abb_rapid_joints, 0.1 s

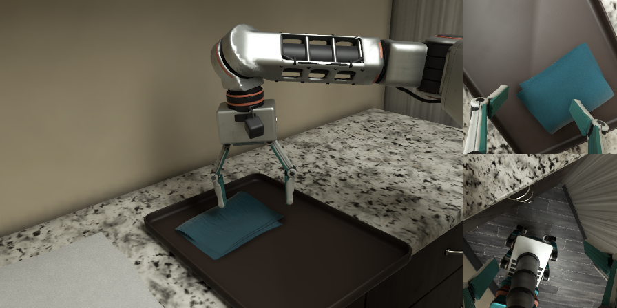R joints 123 7 -98 95 -89 102 -158, 418 29 1158, 0 0 -100, 51 -86 0, 144. L joints 85 -5 85 106 49 123 38, 378 606 980, -2 -6 -100, -4 100 -6, 111. Torso joints 322. Camera -339 528 1376, 91 15 -39, 14 -99 -5
T_ROB_R: MoveAbsJ [123.5,7.2,-97.6,95.3,-89.0,102.0,-158.2], vmax, fine, tool0;
T_ROB_R: g_MoveTo 143.9;
T_ROB_L: MoveAbsJ [85.0,-5.1,84.6,106.5,49.3,123.2,38.1], vmax, fine, tool0;
T_ROB_L: g_MoveTo 111.2;
Set_torso [321.7];

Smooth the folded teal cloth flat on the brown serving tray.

T_ROB_R: MoveAbsJ [123.6,7.2,-97.6,95.2,-88.9,102.1,-158.3], vmax, fine, tool0;
T_ROB_L: MoveAbsJ [83.1,-4.7,82.8,107.6,47.5,125.6,46.2], vmax, fine, tool0;
T_ROB_L: g_MoveTo 108.2;
